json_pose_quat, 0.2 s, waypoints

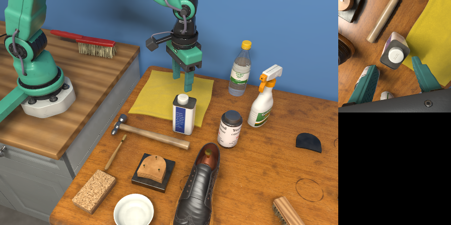R 441 74 1007, 0 0 -100, -72 69 0, 56. Camera 604 -533 1498, -23 67 -70, 95 32 0
{"arm": {"position": [0.441, 0.074, 1.007], "rotation": [0.001, 0.392, -0.920, 0.000], "gripper": 0.056}}

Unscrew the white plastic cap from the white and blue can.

{"arm": {"position": [0.442, 0.077, 0.990], "rotation": [0.001, 0.302, -0.953, 0.000]}}
